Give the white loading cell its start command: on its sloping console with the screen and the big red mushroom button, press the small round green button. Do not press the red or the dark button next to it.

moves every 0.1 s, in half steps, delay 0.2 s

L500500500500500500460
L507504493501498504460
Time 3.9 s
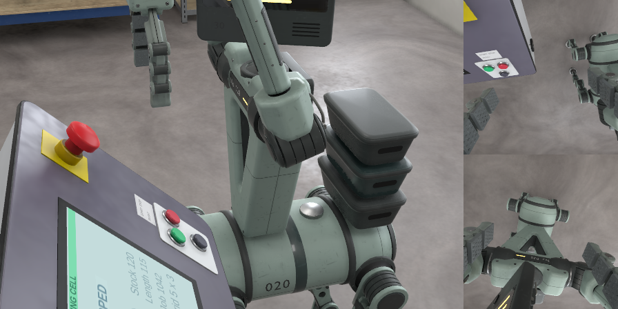C531 R459590551500600500473500596116e475569625 L477590447500600500473500596116e504569517

L518512482502494512460
L528520470503490520500
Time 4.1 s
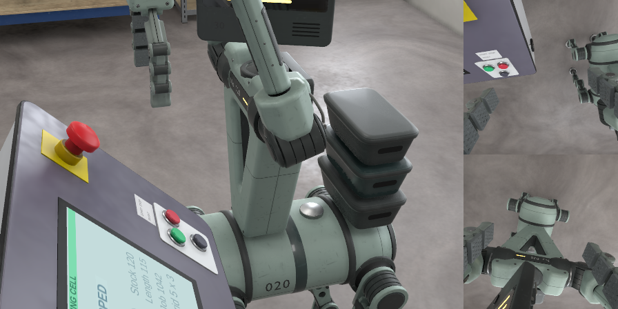C531 R459590551500600500473500596116e475569625 L478591446499600500473500596116e504569517

L535524461503488524460
L535528457501486526460e521494491
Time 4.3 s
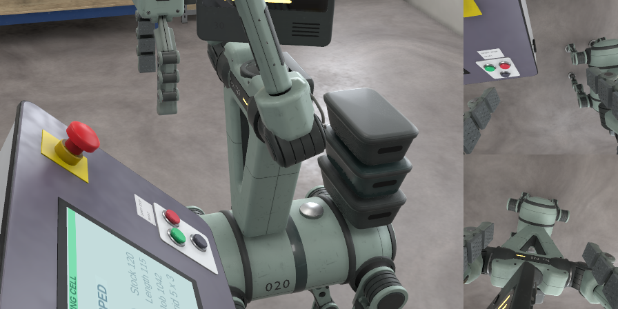C531 R459590551500600500473500596116e475569625 L481593443491600501469497595105e507568517

L535532455502484528460e505500491
L533534455504484528460e496502484
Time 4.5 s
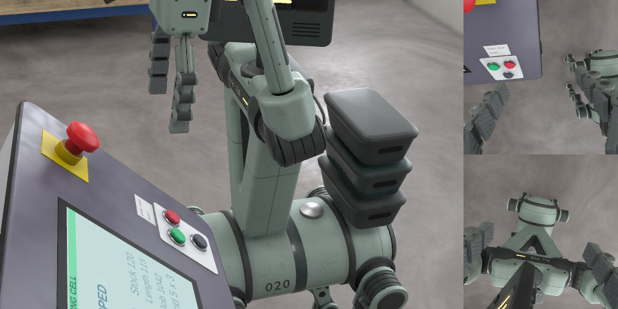C531 R459590551500600500473500596116e475569625 L485596438481598501465492593077e510567516

L533534455504486528460e491504477
L530536454502486528460e492504473
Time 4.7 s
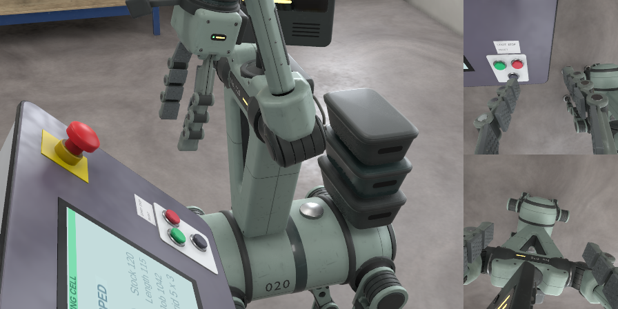C531 R459590551500600500473500596116e475569625 L488600433470595501460486591048e510568514

L528538454502484528467e500504472
L527538456501484526500e502504467
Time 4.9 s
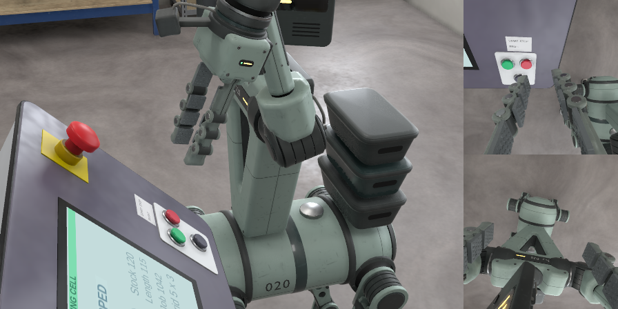C531 R459590551500600500473500596116e475569625 L492604428459591500457481588019e509568510

L523536459501486524500e498506466
L516532466503490520500e492508467
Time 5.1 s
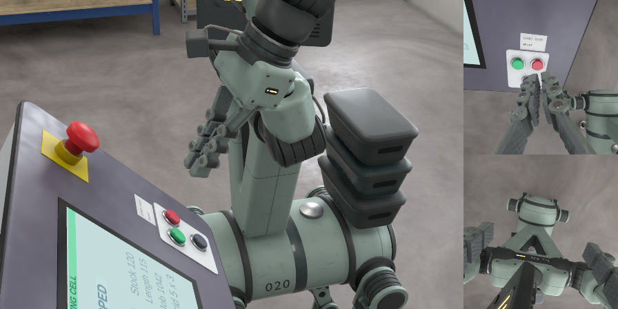C531 R459590551500600500473500596116e475569625 L495608423450587498454475585000e509569507

L511524474502492514500e495506474
L508514485501494508500e500504486
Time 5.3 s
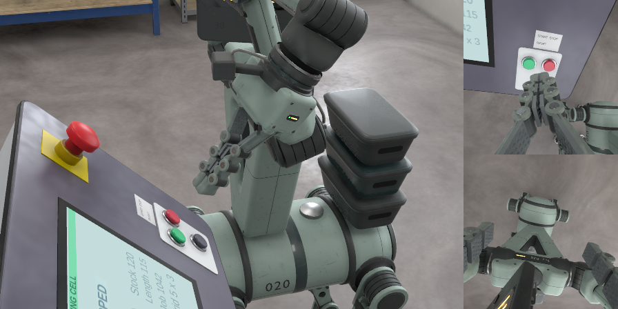C531 R459590551500600500473500596116e475569625 L497612419443582497453471583000e509569503

L503506496
hold
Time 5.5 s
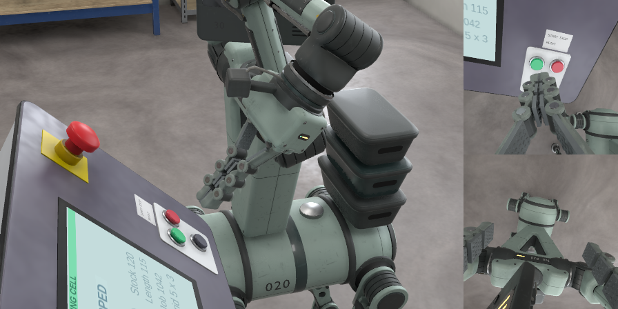C531 R459590551500600500473500596116e475569625 L498614417440580496452468582000e509570501

hold
L498502500
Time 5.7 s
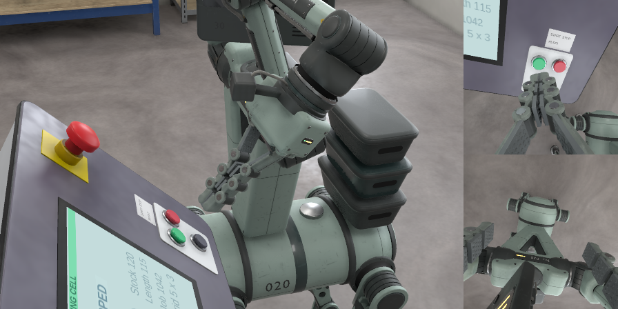C531 R459590551500600500473500596116e475569625 L498614417440580496452468582000e509570501

L490516501
L480530501
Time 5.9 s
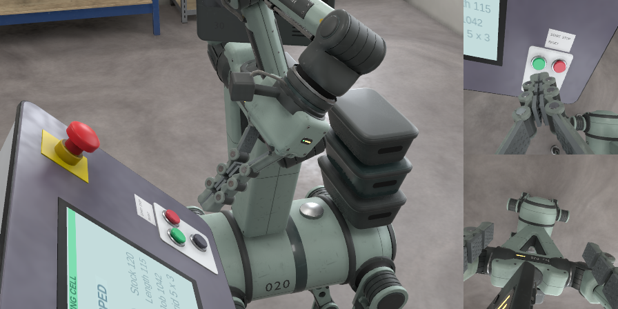C531 R459590551500600500473500596116e475569625 L498614417440580496452468582000e509570501

L476536501
L476534501
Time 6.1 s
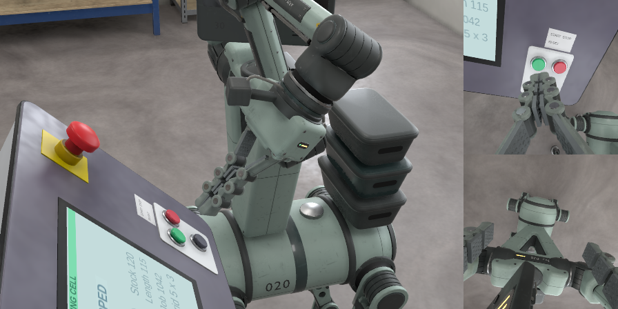C531 R459590551500600500473500596116e475569625 L496617417440580496452468582000e507571501

L480526499
L483520496
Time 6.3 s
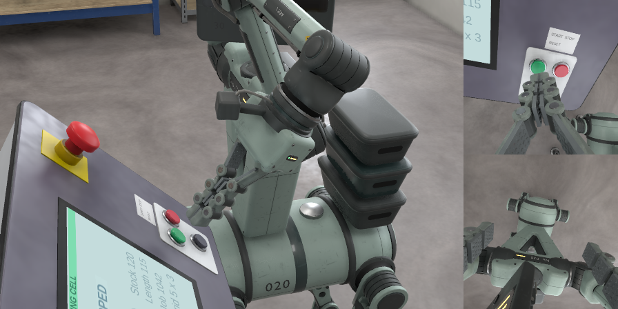C531 R459590551500600500473500596116e475569625 L493621417440580496452468582000e504571501

L487514496
L490512497
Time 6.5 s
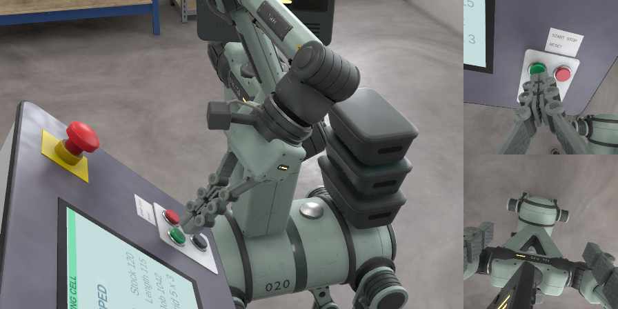C531 R459590551500600500473500596116e475569625 L491623417440580496452469582000e503572501

hold
hold
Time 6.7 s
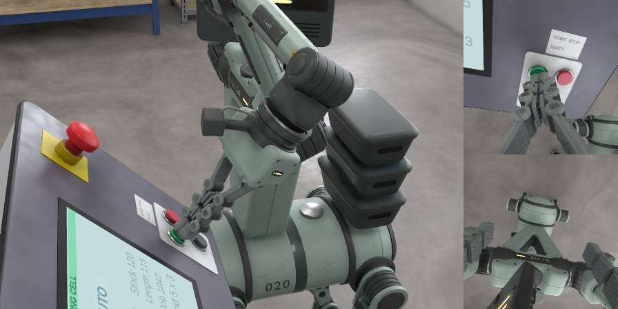C531 R459590551500600500473500596116e475569625 L490624417440580496452469582000e502572501

L496506499500500500500
hold
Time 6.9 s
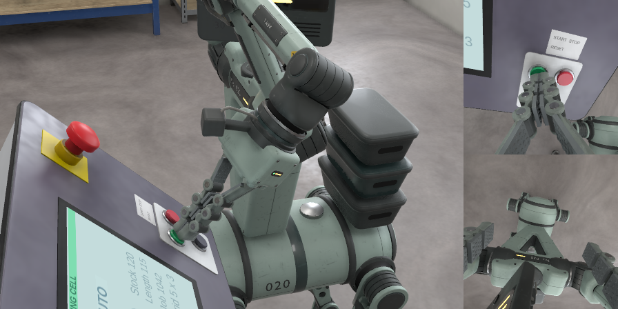C531 R459590551500600500473500596116e475569625 L490624417440580495452469582000e502572501

L498502500500500500540
L510488503502500500540e514494502
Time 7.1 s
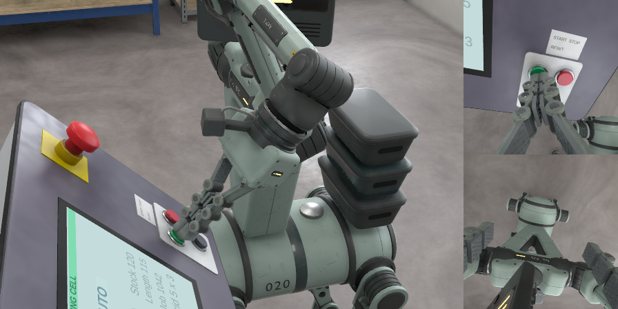C531 R459590552500600500473500596116e475569625 L490624417440580495452469582000e502572501

L529468506502502500540e527488503
L549444508500500500540e535486504
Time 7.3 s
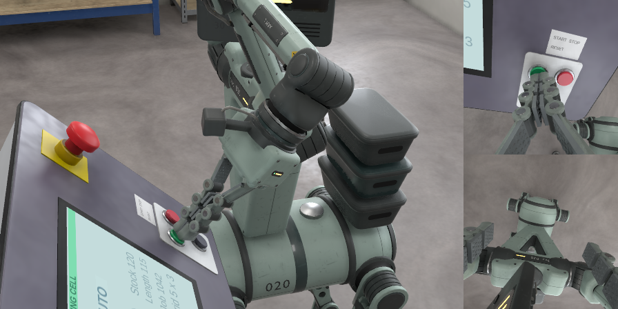C531 R459590551500600500473500596116e475569625 L491623417440580496452468582000e504572501

L564428510500500500540e543486503
L568422511500500500540e548486500
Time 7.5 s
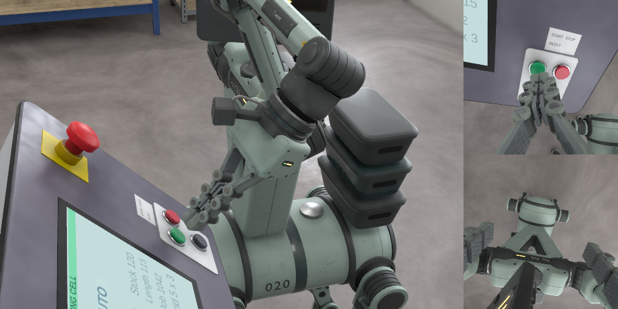C531 R459590551500600500473500596116e475569625 L496617418440580496452468582001e507570502

L566424510500500500540e548488498
L555436507500500500540e544492494
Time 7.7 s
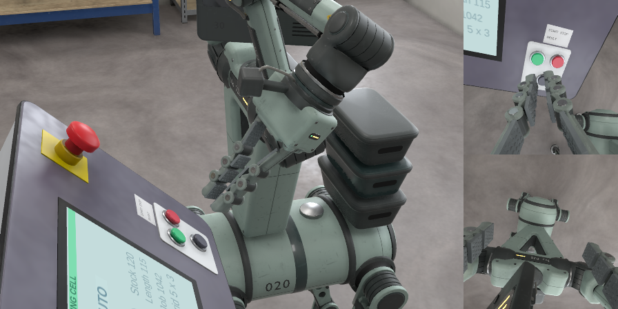C531 R459590551500600500473500596116e475569625 L504609419440580496452468582025e513568502

L543454505500500500540
L523476503500500500540
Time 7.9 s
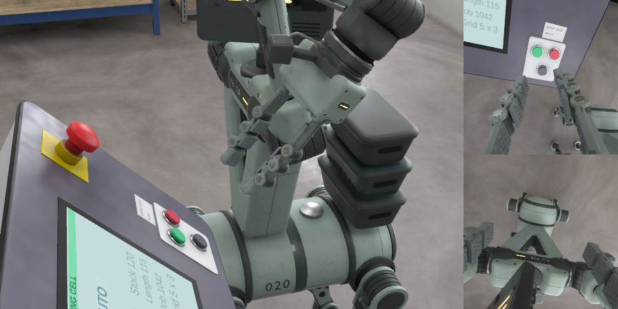C531 R459590551500600500473500596116e475569625 L510601420440580495452469582053e518567501

L506494501500500500540
L498500500500500500535
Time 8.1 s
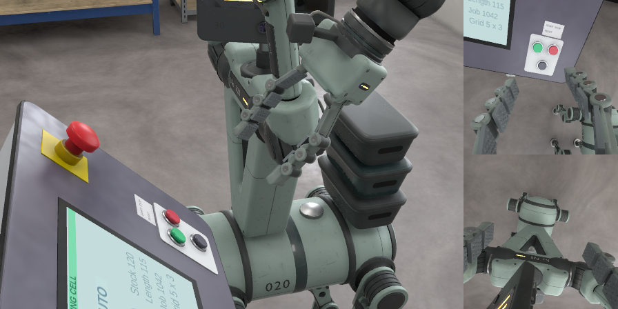C531 R459590551500600500473500596116e475569625 L513598420440580495452469582081e520567501

hold
L500500500
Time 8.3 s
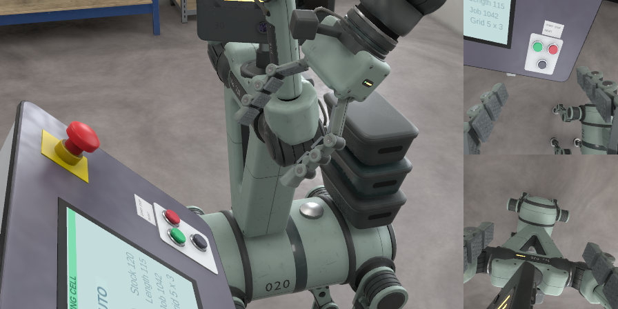C531 R459590551500600500473500596116e475569625 L513598420440580495452469582109e520567501

hold
hold
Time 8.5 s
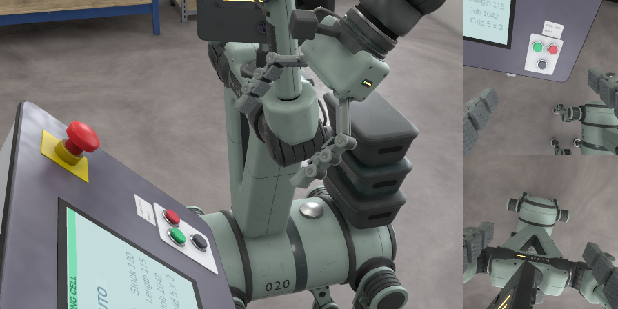C531 R459590551500600500473500596116e475569625 L513598421440580495452469582116e520567501

hold
hold
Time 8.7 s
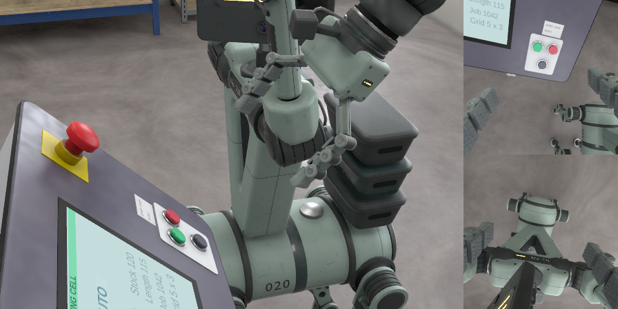C531 R459590551500600500473500596116e475569625 L513598420440580495452469582116e520567501

hold
hold
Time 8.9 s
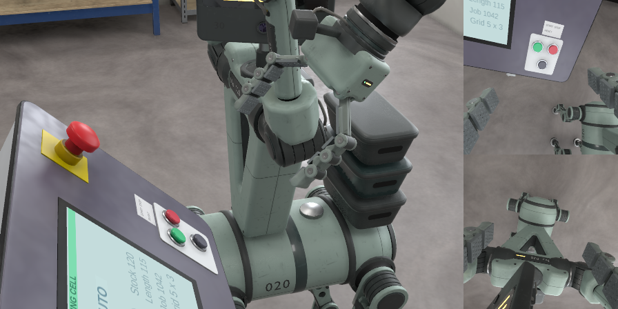C531 R459590551500600500473500596116e475569625 L513598420440580495452469582116e520567501

hold
hold
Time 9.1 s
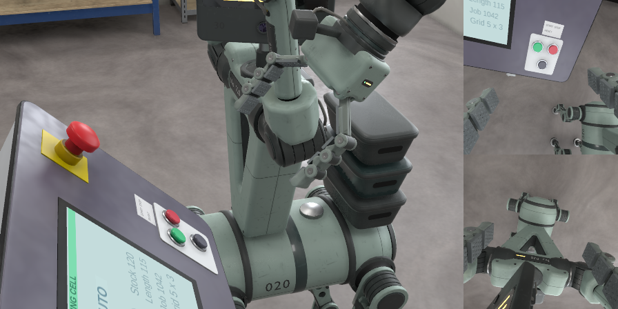C531 R459590551500600500473500596116e475569625 L513598420440580495452469582116e520567501

hold
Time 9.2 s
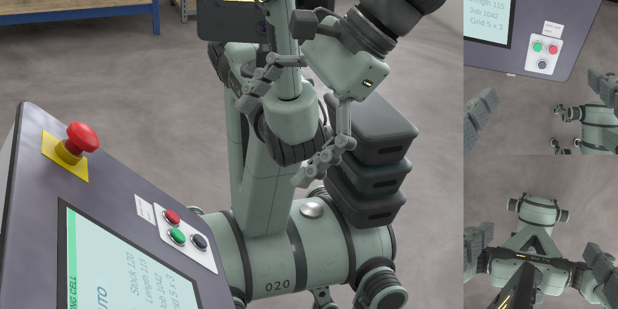C531 R459590551500600500473500596116e475569625 L513598420440580495452469582116e520567501

hold
hold
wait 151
done
